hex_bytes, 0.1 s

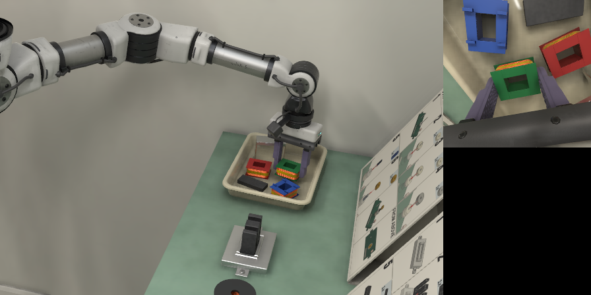R 220 889 1435, 0 100 0, -89 0 45, 53. Camera 921, 4 51 86, 100 -7 0

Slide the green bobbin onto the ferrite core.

8297FC77D800800800916
